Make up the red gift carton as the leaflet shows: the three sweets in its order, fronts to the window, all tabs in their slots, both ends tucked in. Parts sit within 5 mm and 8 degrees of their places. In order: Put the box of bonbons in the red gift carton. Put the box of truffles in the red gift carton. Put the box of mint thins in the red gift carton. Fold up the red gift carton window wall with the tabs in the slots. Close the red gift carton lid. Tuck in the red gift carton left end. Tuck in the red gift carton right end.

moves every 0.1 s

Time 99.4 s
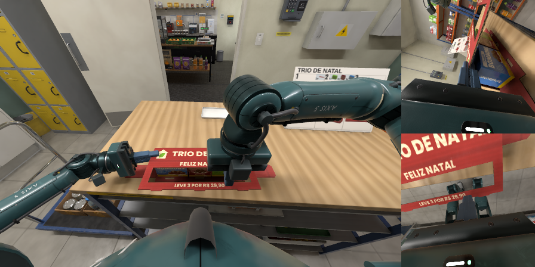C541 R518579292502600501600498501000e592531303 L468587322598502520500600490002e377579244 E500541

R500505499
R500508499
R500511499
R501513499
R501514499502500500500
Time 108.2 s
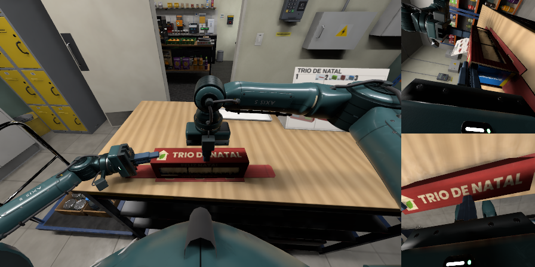C541 R505586317502600501600498501000e580535309 L468588322598500520500600501002e379582243 E500541

R500494500 L501500501497500501500
R500496500 L501500500496500500500
R501498500 L501499500496500500500
hold
L500500499
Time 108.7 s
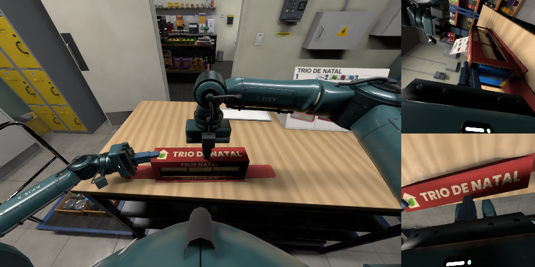C541 R505584317502600501600498501000e581534308 L468588322598501521500600496002e378581243 E500541

R500500500
hold
hold
R501500498
R502500495 L500501500499501500500
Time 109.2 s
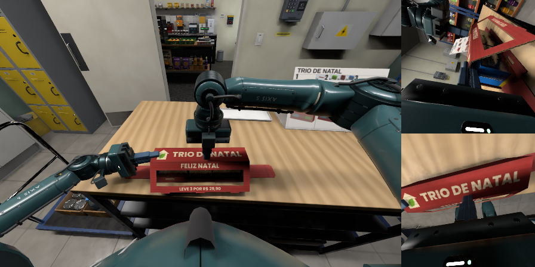C541 R505584316502600501600498501000e581534308 L468588322598501521500600495002e378580243 E500541

R504501490502500500500 L500500500498501500500
R507501485503500500500 L500500500497500500500
R509503481503500500500
R510504479504500500500 L500500500498500501500
R512507479505500500500
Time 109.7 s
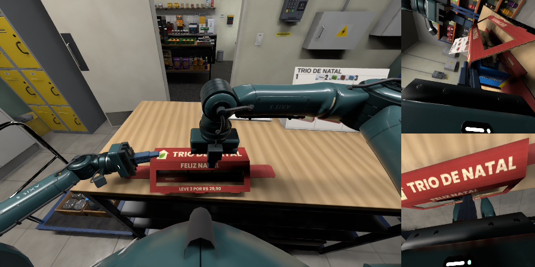C541 R509585308502600506600498501000e585534307 L468588322598502521500600492002e377580244 E500541

R513511479506500500500 L500501500
R514517480507500500500
R514522481507500500500
R512524484507500500500
R510524488507500500500
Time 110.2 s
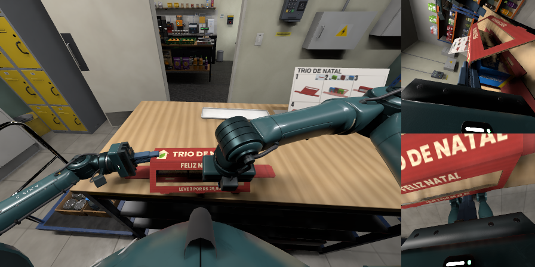C541 R516595298501598519600498501000e590537305 L468588322598502521500600492002e377579244 E500541

R507521495507500500500
R503518501507500500500
R501515506506500500500
R500513510506500500500e497503501
R500511513507500500500
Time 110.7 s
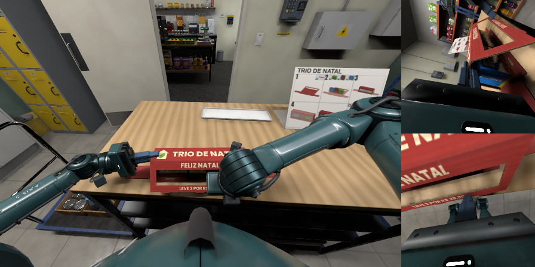C541 R518604299501595531600499501000e590541305 L468587322598502521500600492002e377579244 E500541

R500510515507500500500
R500508515507500500500
R499508515507500500500
R499506516507500500500
R499505516507500500500
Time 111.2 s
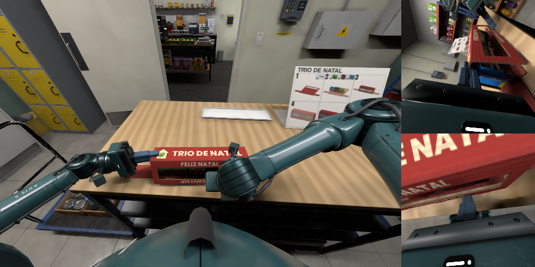C541 R518608307501590543600498501000e589543306 L468587322598502521500600492002e377579244 E500541

R500503515507500500500
R500502512505500500500
R500501508503500500500
R500500505502500500500
R500500503
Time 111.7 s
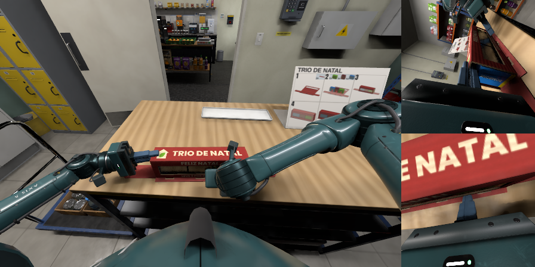C541 R518609312501587549600498500000e589543306 L468587322598502521500600492002e377579244 E500541

hold
hold
hold
L500501500500500500500
R500501500 L500501500501500500500
R500502500 L500502500503500500500
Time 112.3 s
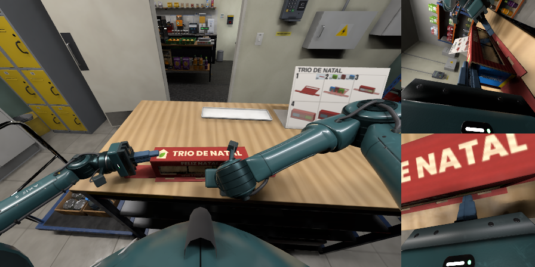C541 R518609312501587550600498500000e589543306 L468587322598501521500600493002e377579244 E500541

R500503500 L500502500504500500500
L500502500504500500500
R500502500 L500502500503500501500
R500502500 L500502499503500501500
L500502499503500500500
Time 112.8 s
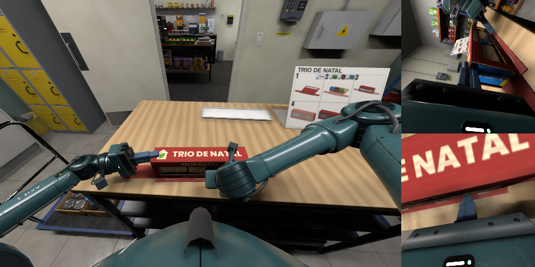C541 R518610312501587550600498500000e588544306 L468587322598500521500600500002e378581243 E500541

L500503500503500500500
L500504501
L500504501502500501500
R500501501 L500505502
hold
L500505502501500501500
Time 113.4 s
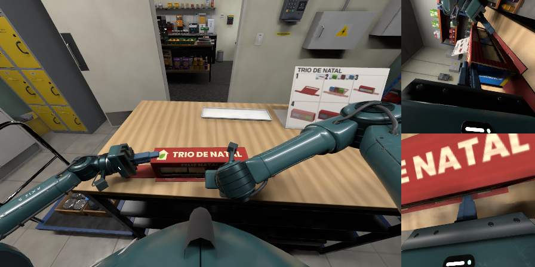C541 R518610313501587550600498500000e588544306 L468588322598499521500600503002e379582243 E500541

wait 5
R500500502
hold
hold
R500500501 L500504502
R500500500 L500503502500500501500
R500501499 L500502502499500501500
R500501498
L500501502498500501500
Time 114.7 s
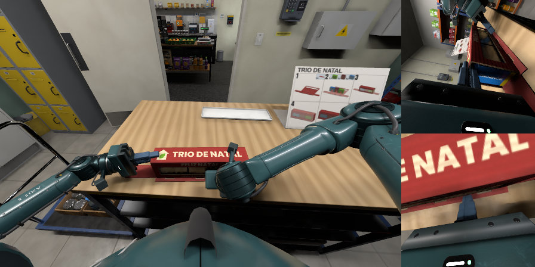C541 R518610312501587550600498500000e588544306 L468587321598499521500600502002e378582243 E500541

R500500499
L500500501498500500500
hold
L500500500498500500500
hold
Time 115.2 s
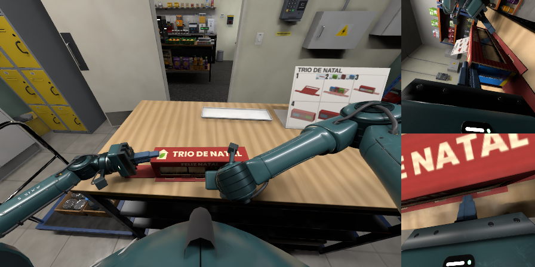C541 R518610312501587550600498500000e588544306 L468587322598500521500600499002e378581243 E500541

L499500500
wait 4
R500500499
hold
hold
hold
L500501500501500500500
